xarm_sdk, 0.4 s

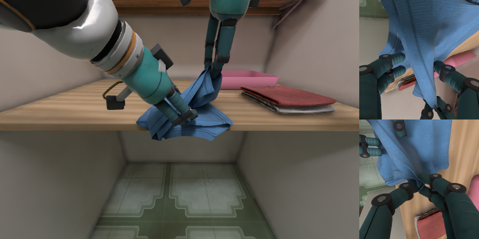R 485 -63 923, 34 1 -94, 94 2 34, 0, tips 0 -7 147, 12 7 148, -12 5 148. L 450 6 850, 60 -47 -64, 80 38 46, 42, tips 0 30 145, 12 -29 146, -12 -29 146. Base. Head 2 28. Camera 188 3 950, 88 3 -47, 3 -100 0
right.set_servo_cartesian([485.2, -63.2, 923.1, 159.9, -0.2, 91.5])
right.set_gripper_position(0)
right.move_thumb(0.0, -7.2, 146.7)
right.move_index(11.5, 6.7, 147.7)
right.move_middle(-11.5, 5.3, 147.9)
left.set_servo_cartesian([449.5, 5.9, 850.2, 144.1, 37.6, 92.0])
left.set_gripper_position(286)
left.move_thumb(0.0, 30.4, 145.3)
left.move_index(11.5, -29.3, 146.4)
left.move_middle(-11.5, -29.0, 146.4)
base.move(0.0, 0.0, 0.0)
head.move(2.0, 28.0)

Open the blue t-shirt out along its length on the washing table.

right.move_thumb(0.0, 5.7, 141.3)
right.move_index(11.5, -2.5, 144.0)
right.move_middle(-11.5, -4.6, 143.9)
left.set_servo_cartesian([454.5, 5.9, 851.2, 144.1, 38.1, 91.9])
left.set_gripper_position(220)
left.move_thumb(0.0, 25.8, 145.3)
left.move_index(11.5, -24.8, 146.4)
left.move_middle(-11.5, -24.5, 146.4)
base.move(0.1, 0.1, 0.0)
head.move(1.9, 28.0)
